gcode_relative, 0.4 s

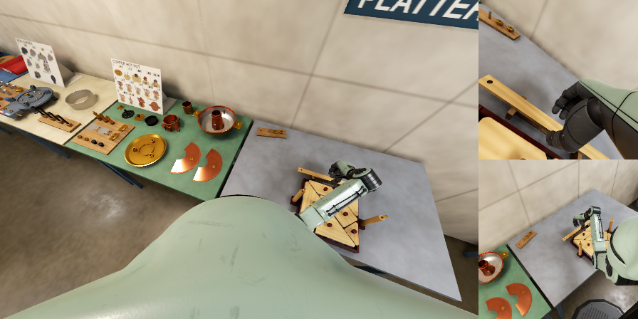R 472 -508 880, 0 0 -100, 93 -37 0, 36, tips 19 29 149, 31 83 150, 8 83 150, -13 49 79. Base. Camera 99 -1 1656, 54 -1 -84, -1 -100 0

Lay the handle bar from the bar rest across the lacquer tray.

G91 G1 X0.1 Y0.2 Z-13.1 A0.0 B0.0 C0.0 S36.0
